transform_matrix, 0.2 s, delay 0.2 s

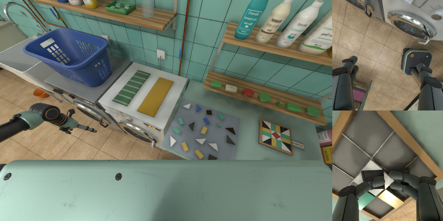R 60 -744 15, 0 0 -100, -81 -58 0, 7, tips 0 -13 130, 12 11 130, -12 11 130. L 345 511 158, 0 0 -100, 0 -100 0, 126, tips 0 75 145, 12 -74 147, -12 -74 147. Base. Camera 118 0 801, 50 0 -87, 0 -100 0
right matrix: 0.581 -0.814 -0.005 0.060 -0.814 -0.581 0.001 -0.744 -0.004 0.003 -1.000 0.015; gripper: 0.007; thumb: 0.000 -0.013 0.130; index: 0.012 0.011 0.130; middle: -0.012 0.011 0.130
left matrix: 1.000 -0.001 -0.002 0.345 -0.001 -1.000 -0.001 0.511 -0.002 0.001 -1.000 0.158; gripper: 0.126; thumb: 0.000 0.075 0.145; index: 0.012 -0.074 0.147; middle: -0.012 -0.074 0.147
base: 0.000 0.000 0.000

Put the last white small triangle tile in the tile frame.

right matrix: 0.581 -0.814 -0.005 0.059 -0.814 -0.581 0.001 -0.745 -0.004 0.003 -1.000 0.014; gripper: 0.005; thumb: 0.000 -0.013 0.129; index: 0.012 0.009 0.129; middle: -0.012 0.010 0.130
